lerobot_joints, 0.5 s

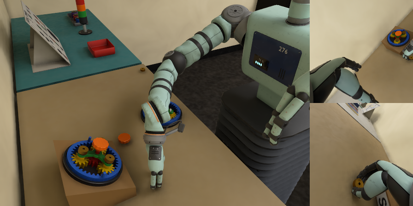R joints 74 13 -58 59 83 -63 12, 567 98 14, 0 -1 -100, 51 86 0, 20, tips 13 23 104, 18 56 105, 3 56 104. L joints 87 94 -41 109 127 -109 75, 452 333 373, 0 0 -100, -100 0 0, 81, tips 13 10 103, 18 -89 104, 3 -90 105. Torso joints 265. Base. Camera 765 490 620, -35 -72 -60, -90 44 0
{"right_j1.pos": 73.5, "right_j2.pos": 13.0, "right_j3.pos": -58.1, "right_j4.pos": 59.3, "right_j5.pos": 82.8, "right_j6.pos": -62.8, "right_j7.pos": 11.6, "right_grip.pos": 25, "right_thumb_x.pos": 13.0, "right_thumb_y.pos": 23.4, "right_thumb_z.pos": 103.8, "right_index_x.pos": 18.0, "right_index_y.pos": 55.5, "right_index_z.pos": 104.8, "right_middle_x.pos": 3.4, "right_middle_y.pos": 56.3, "right_middle_z.pos": 104.5, "left_j1.pos": 86.7, "left_j2.pos": 93.9, "left_j3.pos": -40.9, "left_j4.pos": 109.1, "left_j5.pos": 127.4, "left_j6.pos": -108.7, "left_j7.pos": 74.9, "left_grip.pos": 100, "left_thumb_x.pos": 12.7, "left_thumb_y.pos": 10.3, "left_thumb_z.pos": 103.3, "left_index_x.pos": 17.8, "left_index_y.pos": -89.0, "left_index_z.pos": 104.3, "left_middle_x.pos": 3.4, "left_middle_y.pos": -89.5, "left_middle_z.pos": 105.3, "t1.pos": 265.3, "forward.pos": 0.0, "left.pos": 0.0, "turn_left.pos": 0.0}

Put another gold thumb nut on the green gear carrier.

{"right_j1.pos": 72.1, "right_j2.pos": 24.5, "right_j3.pos": -57.4, "right_j4.pos": 78.8, "right_j5.pos": 84.7, "right_j6.pos": -69.9, "right_j7.pos": 22.5, "right_grip.pos": 6, "right_thumb_x.pos": 13.7, "right_thumb_y.pos": 32.9, "right_thumb_z.pos": 101.4, "right_index_x.pos": 17.6, "right_index_y.pos": 49.9, "right_index_z.pos": 103.1, "right_middle_x.pos": 3.5, "right_middle_y.pos": 52.9, "right_middle_z.pos": 104.4, "left_j1.pos": 86.8, "left_j2.pos": 93.9, "left_j3.pos": -40.9, "left_j4.pos": 109.3, "left_j5.pos": 127.5, "left_j6.pos": -108.8, "left_j7.pos": 75.1, "left_grip.pos": 100, "left_thumb_x.pos": 12.7, "left_thumb_y.pos": 10.3, "left_thumb_z.pos": 103.3, "left_index_x.pos": 17.8, "left_index_y.pos": -89.0, "left_index_z.pos": 104.3, "left_middle_x.pos": 3.4, "left_middle_y.pos": -89.5, "left_middle_z.pos": 105.3, "t1.pos": 265.4, "forward.pos": 0.0, "left.pos": 0.0, "turn_left.pos": 0.0}
